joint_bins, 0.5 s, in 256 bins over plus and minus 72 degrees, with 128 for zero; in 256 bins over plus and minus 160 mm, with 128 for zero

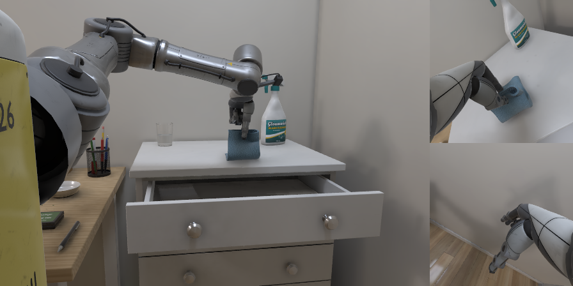R joints 110 41 -59 92 -101 101 -108, 556 22 358, 0 0 -100, 100 0 0, 104, tips 9 -10 133, 25 112 135, 7 113 135, -11 113 131. L joints 56 112 -68 100 69 -80 98, 451 784 185, 0 3 -100, -4 -100 -3, 0, tips 16 -37 135, 18 -55 136, 7 -48 68, -11 -46 61. Torso joints 549. Camera 226 -146 320, 14 97 -17, 99 -15 0

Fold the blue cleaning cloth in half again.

128 128 128 128 128 128 128 255 128 128 128 128 128 128 128 128 128 128 128 128 127 117 128 93 155 134 96 0 128 128 128 128 128 128 128 128 128 128 128 128 128
